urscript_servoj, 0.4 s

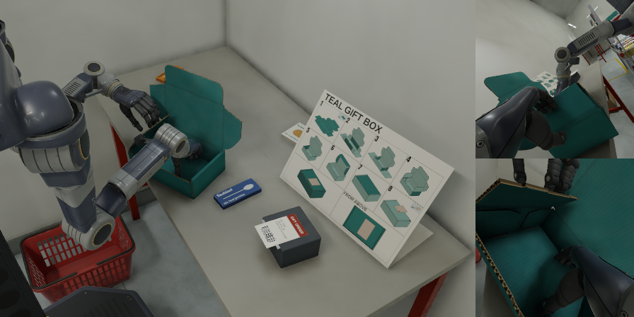R joints -56 15 39 86 7 -63 -27, 466 18 815, 2 1 -100, 76 65 2, 91, tips 14 -8 124, 21 98 125, 4 98 124, -13 100 122, -28 100 105. L joints 44 12 -20 86 77 -99 -84, 425 160 914, 17 -55 -82, -25 78 -58, 50, tips 15 -14 124, 21 -79 125, 4 -79 125, -12 -80 122, -28 -82 110. Torso joints 634. Base. Camera -60 -914 1774, 47 59 -66, 78 -62 0
servoj([-0.9785, 0.2576, 0.6791, 1.5054, 0.1180, -1.1005, -0.4679]) # right
rq_move(13) # right
set_thumb([0.014, -0.008, 0.124]) # right
set_index([0.021, 0.098, 0.125]) # right
set_middle([0.004, 0.098, 0.124]) # right
set_ring([-0.013, 0.100, 0.122]) # right
set_little([-0.028, 0.100, 0.105]) # right
servoj([0.7726, 0.2151, -0.3467, 1.5043, 1.3495, -1.7267, -1.4740]) # left
rq_move(123) # left
set_thumb([0.015, -0.014, 0.124]) # left
set_index([0.021, -0.079, 0.125]) # left
set_middle([0.004, -0.079, 0.125]) # left
set_ring([-0.012, -0.080, 0.122]) # left
set_little([-0.028, -0.082, 0.110]) # left
set_torso([0.634])
set_base([0.000, 0.000, 0.0000])

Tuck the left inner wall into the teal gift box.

servoj([-0.9750, 0.2498, 0.6824, 1.4756, 0.1254, -1.0856, -0.4794]) # right
rq_move(23) # right
set_thumb([0.015, -0.004, 0.125]) # right
set_middle([0.004, 0.098, 0.125]) # right
set_ring([-0.013, 0.099, 0.121]) # right
set_little([-0.028, 0.099, 0.105]) # right
servoj([0.7529, 0.2009, -0.3512, 1.4429, 1.3661, -1.6843, -1.5372]) # left
rq_move(122) # left
set_index([0.022, -0.080, 0.126]) # left
set_middle([0.005, -0.079, 0.125]) # left
set_torso([0.633])
set_base([0.000, 0.000, -0.0003])
